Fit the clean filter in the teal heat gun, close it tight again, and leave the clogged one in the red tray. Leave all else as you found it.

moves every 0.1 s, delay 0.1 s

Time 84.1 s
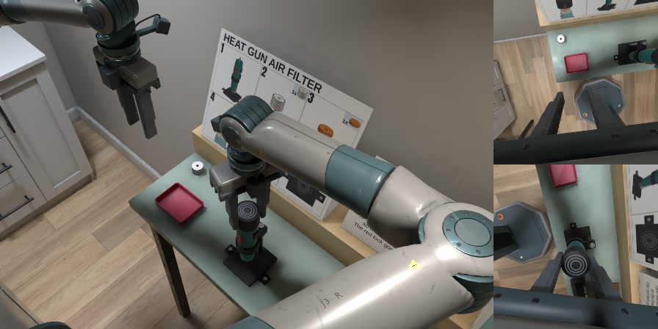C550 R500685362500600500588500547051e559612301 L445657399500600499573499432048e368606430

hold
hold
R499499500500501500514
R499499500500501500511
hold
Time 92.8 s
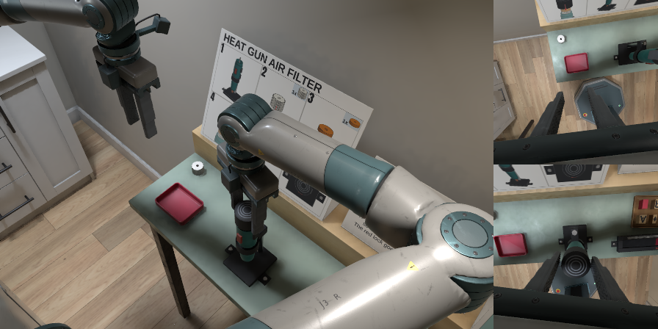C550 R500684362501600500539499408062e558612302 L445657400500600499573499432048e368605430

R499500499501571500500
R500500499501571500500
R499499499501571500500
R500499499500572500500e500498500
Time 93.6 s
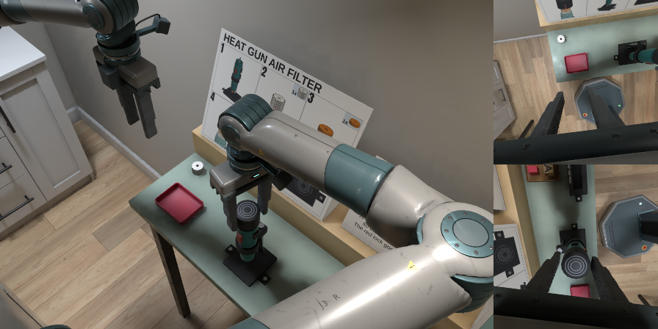C550 R500685362500600500407500463062e559612301 L445657400500600499573499432048e368606430

R499499499501571500500
R500499499500571499500e500499501
R500499499500571500500
R500499499500571500500
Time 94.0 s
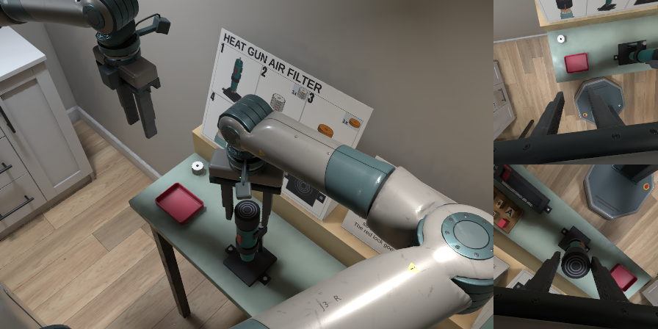C550 R500684362500600500408500540062e559612301 L445657399500600499573499432048e368606430

R499499499500572500500
R499499499500560500500e500498500
R499499499500538500500
R499499499500518499500
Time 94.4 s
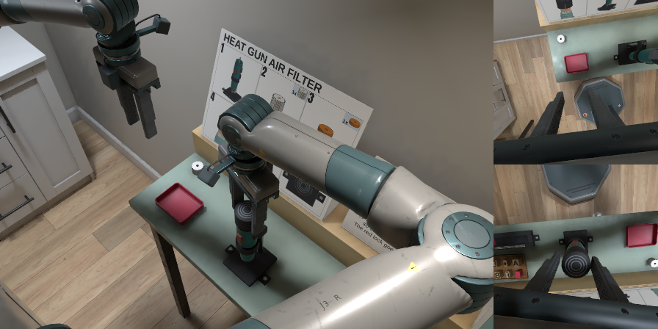C550 R500685362500600500454500589062e559612301 L445657400500600499573499432048e368606430

hold
hold
hold
hold
R500499499500500500479
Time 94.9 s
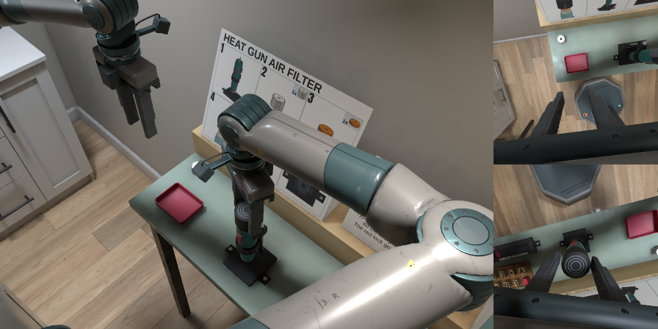C550 R500685362501600500459500591062e558611302 L445657400500600499573499432048e368606430

hold
hold
hold
R500499499500497500500
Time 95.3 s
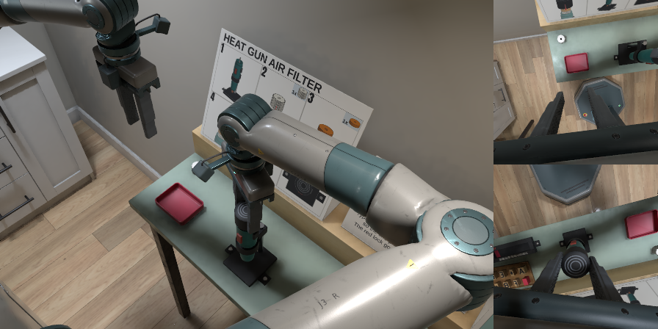C550 R500685362501600500459500591051e558611302 L445657400500600499573499432048e368606430

R500499499500478500500
R500499499500457500500
R499499499500440500500
R499499499500433500500e501501499
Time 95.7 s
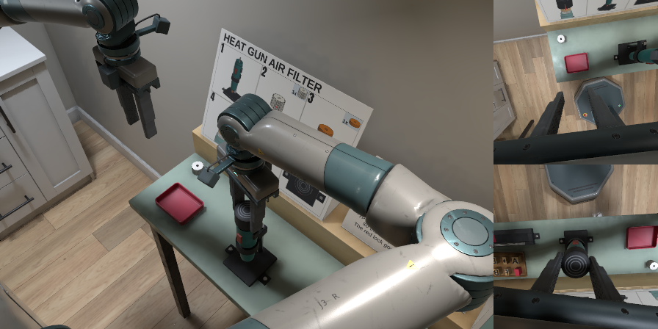C550 R500684362501600500429501570051e558612302 L445657400500600499573499432048e368606430

R499499499500430500500
R499499499500429500500
R499499499499429500500
R499499499499429500500e500501501
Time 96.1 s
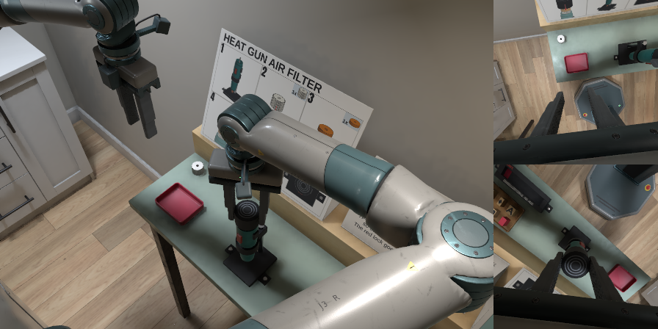C550 R500684362501600500400501500051e558612301 L445657400500600499573499432048e368606430

R499500499499428500500
R499500499499428500500
R499500499499428500500
R499500498499429500500e499502502
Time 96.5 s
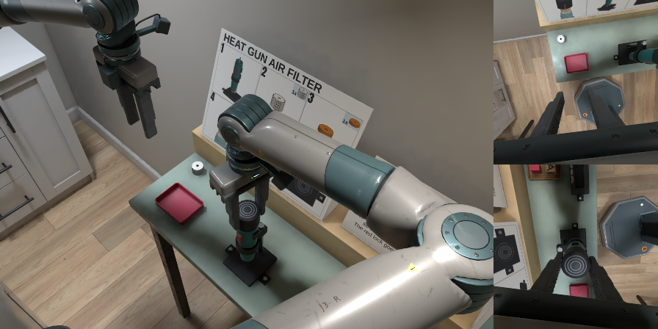C550 R500684362500600501431500428051e559613301 L445657399500600499573499432048e368606430

R499500498499429500500
R500499499499429500500
R499499499499429499500e499501503
R499499499499429499500
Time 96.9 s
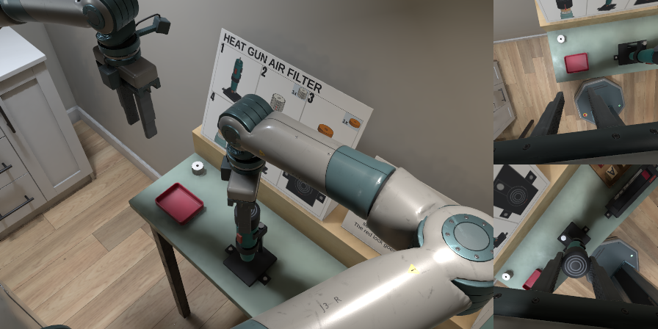C550 R500684362500600500503500400051e559613301 L445657400500600499573499432048e368606430

R499499499499429499500
R499499499500428499500e498500503
R499499499500428499500
R499499500500428499500
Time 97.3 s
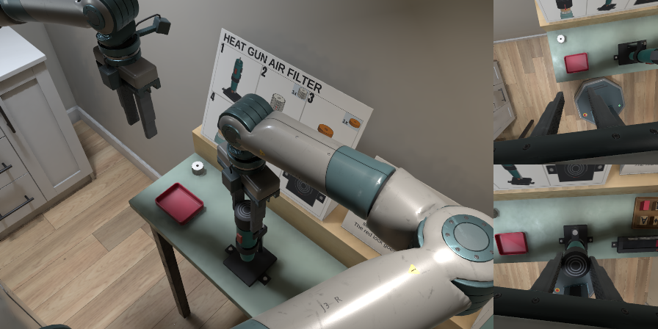C550 R500684362500600500573500432051e559613301 L445657400500600499573500432048e368606430

R500499499500429499500
R500499499500429499500e499499502
R500499499500429499500
R500499499500432499500
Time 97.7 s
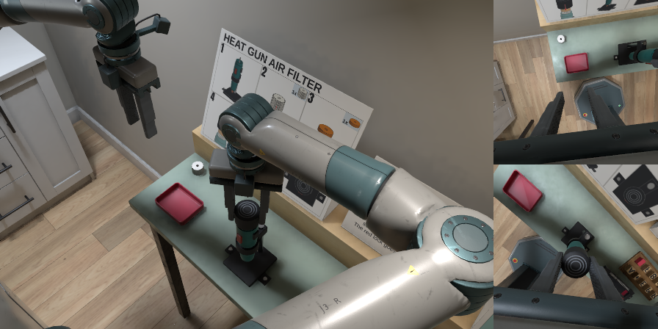C550 R500684362500600500600500505051e559613301 L445657400500600499573499432048e368606430

R500499499500451499500
R499499499500472499500
hold
hold
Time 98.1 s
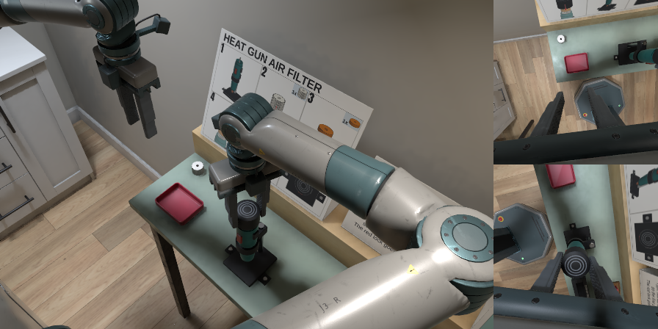C550 R500684362500600500589500546051e559614301 L445657400500600499573499432048e368606430

hold
hold
R500499499500500499514
R500499499500500499511
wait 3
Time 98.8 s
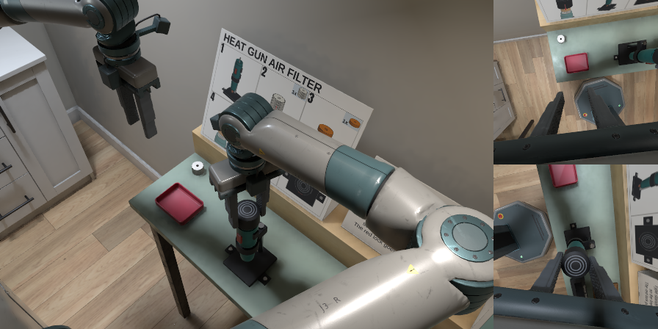C550 R500684362500600500588500547051e559614301 L445657400500600499573499432048e368606430

hold
hold
hold
R499499499500512500500
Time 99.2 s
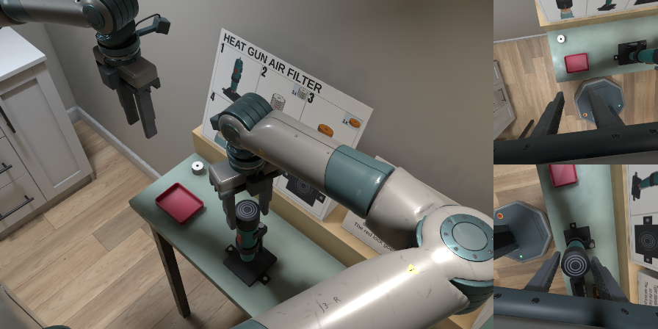C550 R500684362500600500588500547062e558613302 L445657400500600499573499432048e368606430

R499499499501533500500
R499499499501553500500e500500500
R499499499501564500500
R499499499500569500500
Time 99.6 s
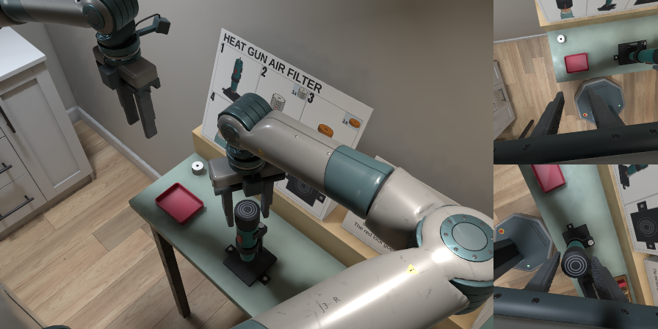C550 R500684362500600500599500511062e559613301 L445657400500600499573499432048e368606430

R499500499500571500500e499499502
R499500499500571500500
R499500499500571500500
R499500499500571500500e501499499
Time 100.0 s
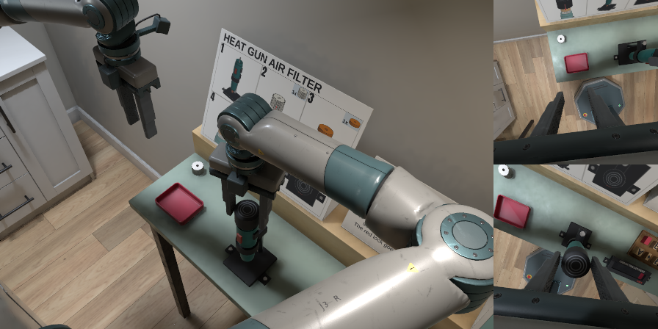C550 R500684362501600500578499438062e558613302 L445657400500600499573499432048e368606430

R499499499501571500500
R500499499501571500500
R499498499501571500500
R499498499500572500500e500497500
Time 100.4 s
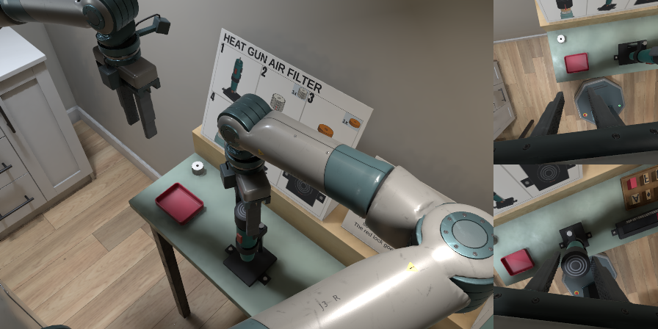C550 R500684362500600500511500401062e559613301 L445657400500600499573499432048e368606430

R499499499500572500500
R499499500500571500500
R499499500500571500500
R499499499500571500500
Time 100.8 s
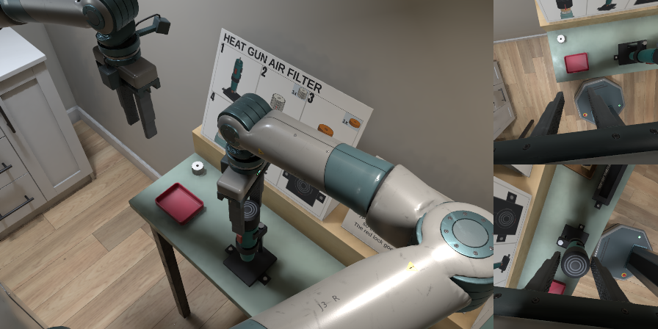C550 R500684362500600500436500423062e558612302 L445657400500600499573499432048e368606430

R499500499500571500500
R499500499501571500500e500498500
R499500499501571499500
R499499499500571499500
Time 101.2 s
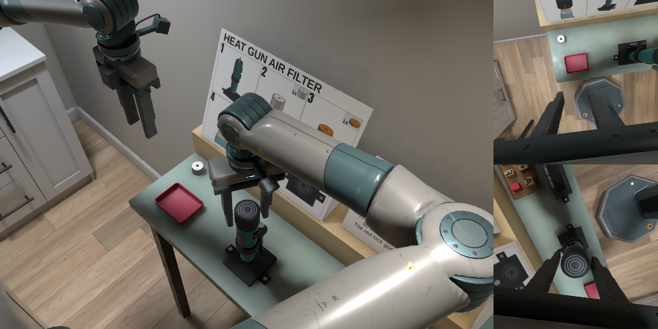C550 R499684362500600500400500492062e558611302 L445657400500600499573499432048e368606430

R499499499500571500500
R499499499500572500500
R499499499501572500500e500499500
R499499498500560500500
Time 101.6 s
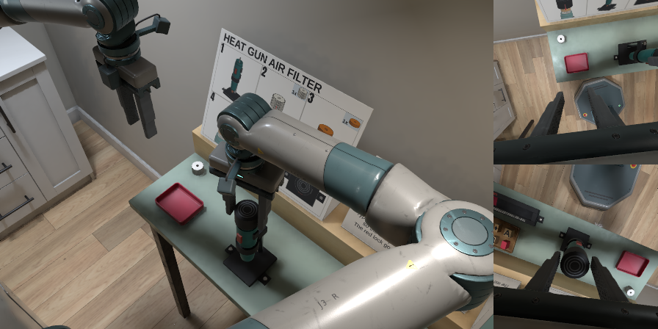C550 R499684362500600500425500566062e558612302 L445657400500600499573499432048e368606430

R500499499500538500500
R500499499
hold
hold
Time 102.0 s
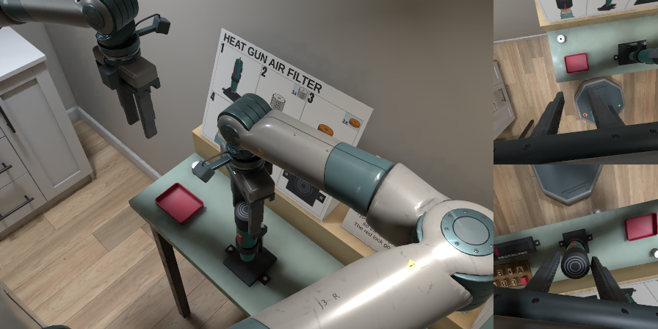C550 R499684362500600500459500591062e558611302 L445657399500600499573499432048e368606430

hold
R499499499500500500479
hold
hold
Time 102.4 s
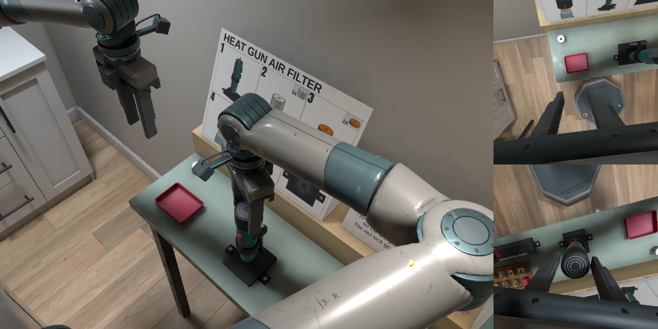C550 R499684362500600500459500591051e558611301 L445657400500600499573499432048e368606430

R499499499
R499499499500496500500
R499499499500478500500
R499499499500457500500
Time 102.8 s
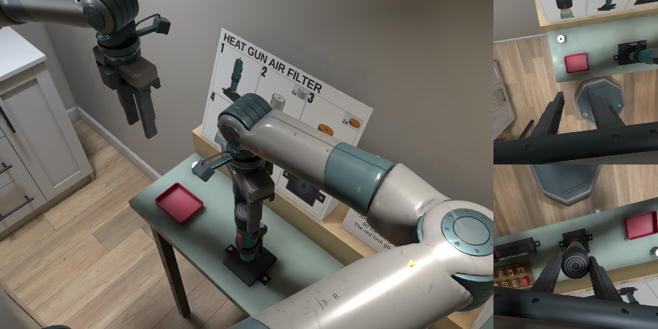C550 R499684362500600500454500589051e558611302 L445657400500600499573499432048e368606430

R499498499500440500500
R499498499500433500500e499500502
R499498500500430500500
R499498500500429500500
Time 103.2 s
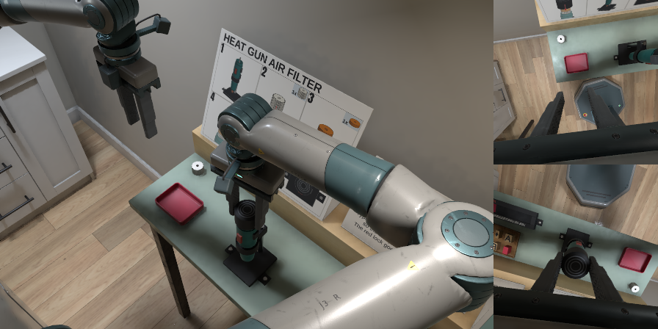C550 R500684362500600500408500538051e558612302 L446657399500600499573499432048e368606430

R499498500500429500500
R499499500500429500500
R499499500500429500500e501501499
R499499500500428500500
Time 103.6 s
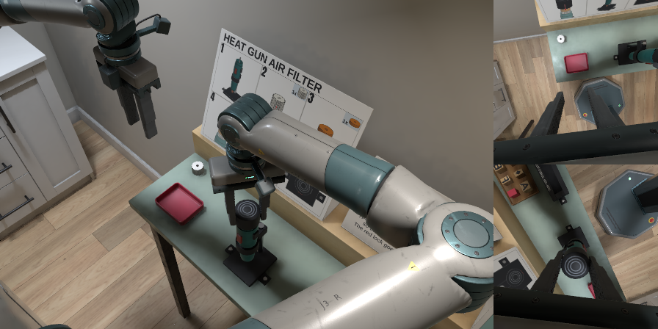C550 R500684362500600500408500461051e558612302 L445657399500600499573500432048e368606430

R499499500500428500500
R499499500500429500500
R499500499500429500500e500502500
R499500499500429500500
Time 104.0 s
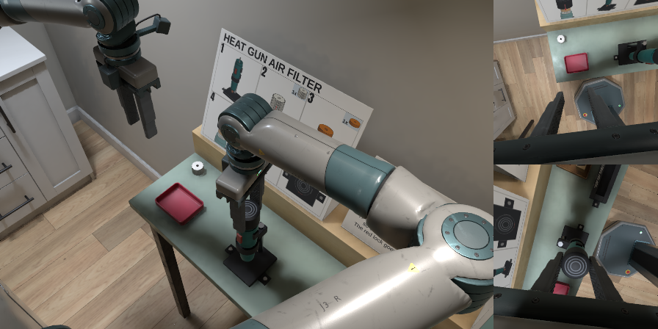C550 R500684362500600500464500407051e559613301 L445657399500600499573500432048e368606430

R499500499499428500500
R499500499499428500500
R499499499499429500500e499501502
R499499498499429500500
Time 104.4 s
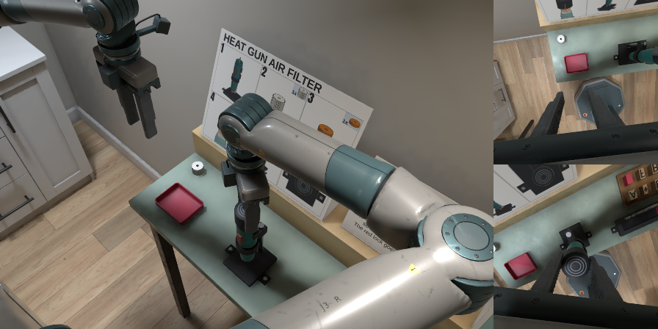C550 R500684362500600500541500409051e559613301 L445657399500600499573499432048e368606430

R499498498499429500500
R499498498499429500500e499500502
R499497497499429500500
R500497497500429499500
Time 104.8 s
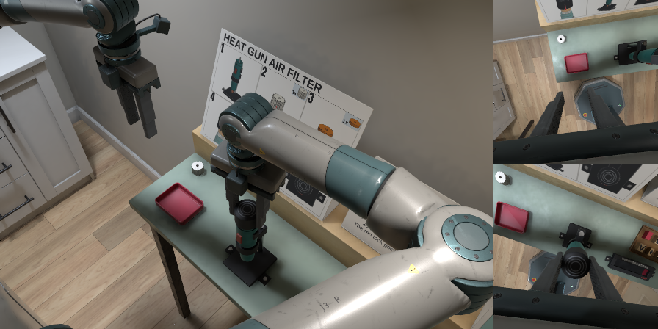C550 R500684362500600500594500466051e559613301 L445657400500600499573499432048e368606430

R500496497500428499500
R500495497500432499500e500498500
R500495497500451499500
R500495498500472499500
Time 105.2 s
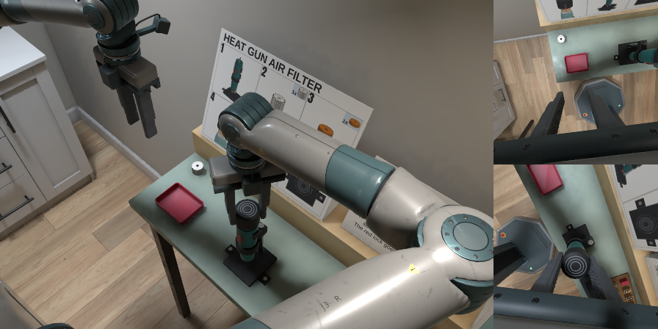C550 R500683362500600500593500538051e559613301 L445657400500600499573499432048e368606430

R500498499
hold
hold
hold
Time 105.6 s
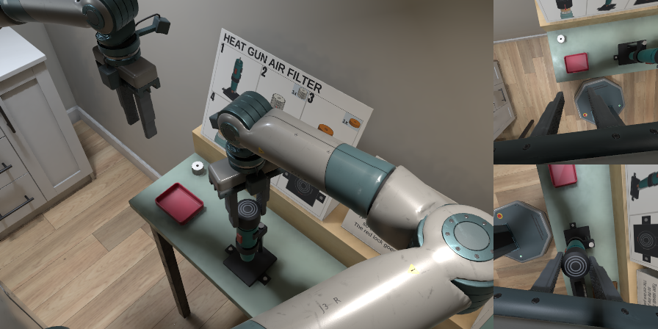C550 R500683362501600500588499547051e559612301 L445657400500600499573499432048e368606430

hold
R499489498
R499478499
R500466499500503500500
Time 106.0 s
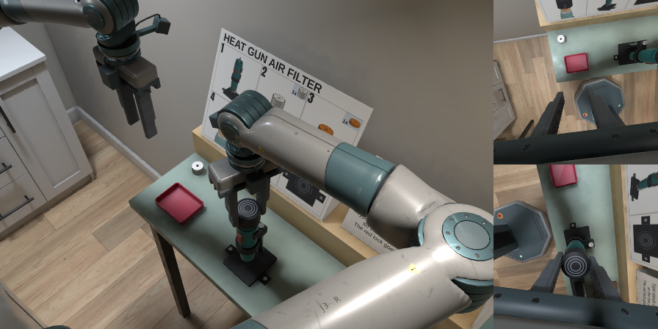C550 R500680362501600500588499547051e559611301 L445657399500600499573499432048e368606430

R503462497500506500500 L501499497
R515465488500511500500 L511500490
R530474477500515500500 L525501481
R545485466500517500500e519493447 L541502469
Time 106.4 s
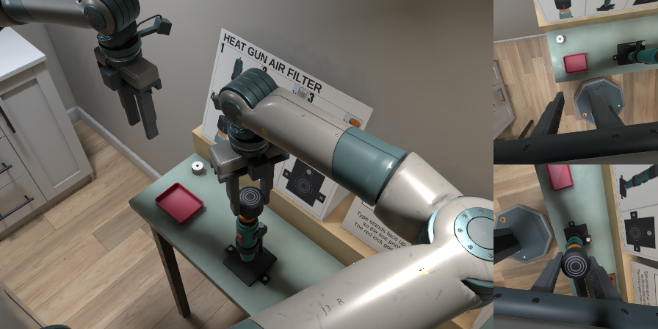C550 R504670360501600500593499538051e560605296 L448657398500600499573499432048e371606429

R554493460500518501500 L553503460
R557498458500518501500 L559504456
R555499459500518500500 L560505456501500500500
R553499461499518499500 L559506456
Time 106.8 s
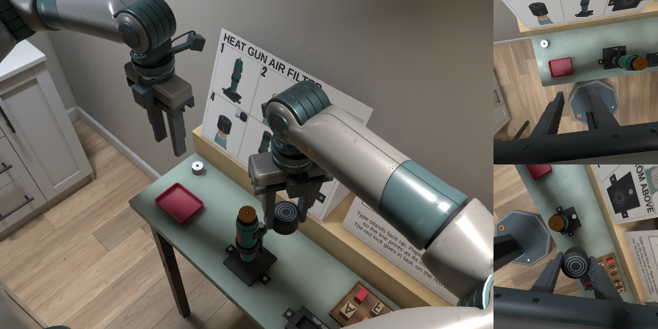C550 R522668347499600501598500518051e567606275 L466659385499600500573500432048e393605425

R552498463499518499500e507504443 L558507456
R553497464499518499500e504502445 L559507456
R554497464500518499500 L560508457
R555497463500518499500 L556515460
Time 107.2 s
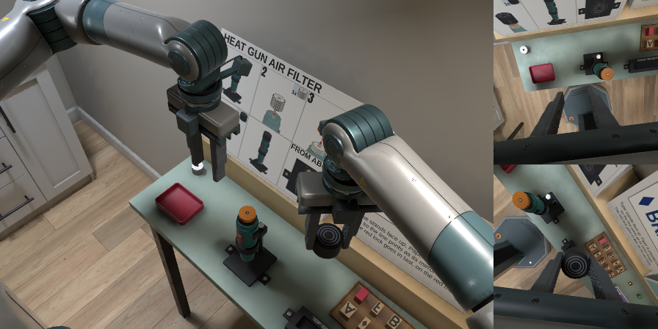C550 R539668335500600500600500498051e569607256 L486661371499600500573501432048e415605416

R554497462500517500500 L549523465e550511468
R545497467500515500500 L534531475e532517479
R533498474499512499500 L519534486e520519487
R519499485 L507526495
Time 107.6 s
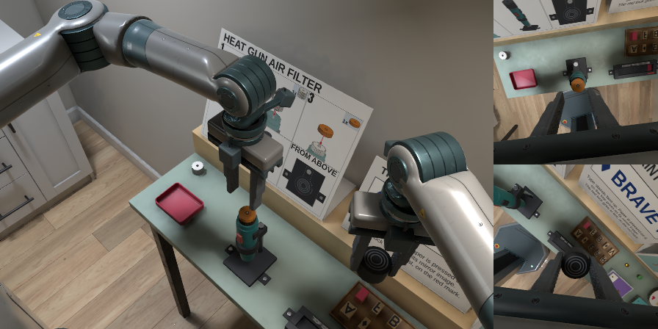C550 R555667324499600500598501481051e568609241 L500670361499600500573501432048e428609408

R508499493
hold
hold
hold
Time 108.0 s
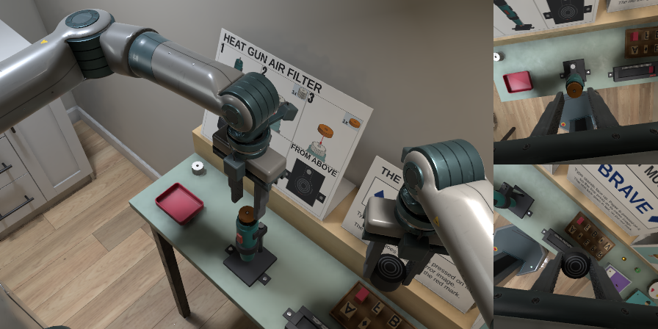C550 R558667323501600499598499478051e568609239 L500674362500600500573500432048e429612407

R499499499501500500500
L498499499
hold
hold
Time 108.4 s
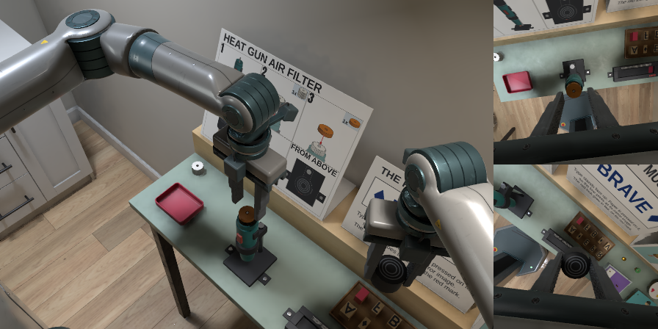C550 R558668323500600500598500478051e567609239 L500674361500600500573500432048e429612407

hold
hold
R498498501 L498499500
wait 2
R498499500 L498499501
hold
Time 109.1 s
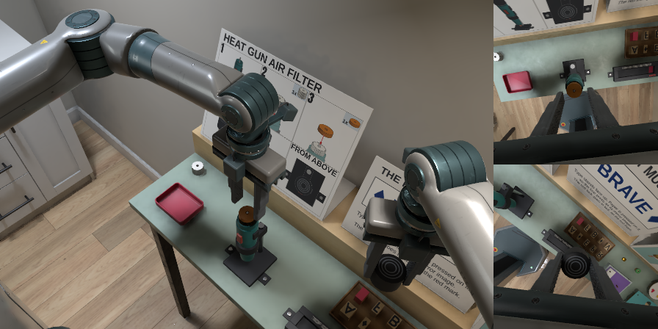C550 R558667323500600500598500478051e568609239 L500674362500600500573500432048e429612408

L498499500
hold
L498505500
L497516501
L496524502
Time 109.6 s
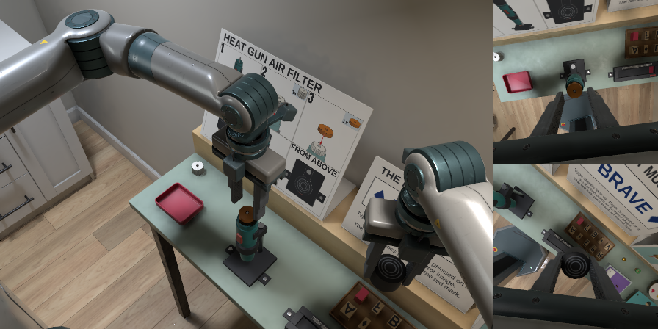C550 R558668323500600500598500478051e568609239 L500675362500600500573500432048e428613408

L496528501
L496523501
hold
hold
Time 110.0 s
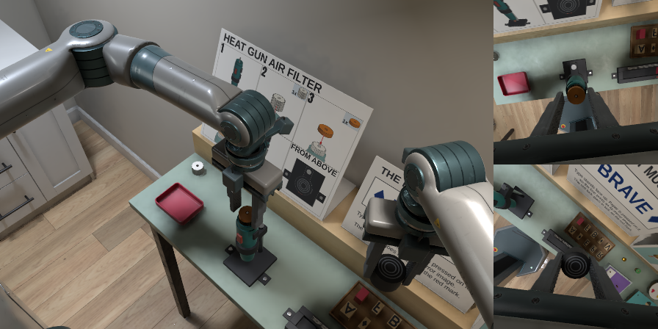C550 R558668323500600500598500478051e568609239 L499683362500600500573500432048e428618408

hold
hold
L499500499500500500478
hold
hold
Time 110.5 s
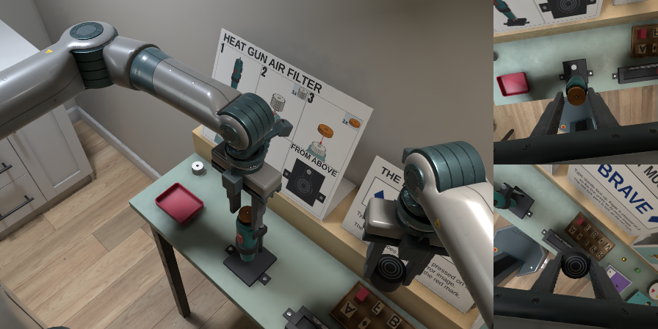C550 R558668323500600500598500478051e568609239 L499684362500600500573500432035e428618408

L498499500
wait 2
L499489500
L500478500
L500469500
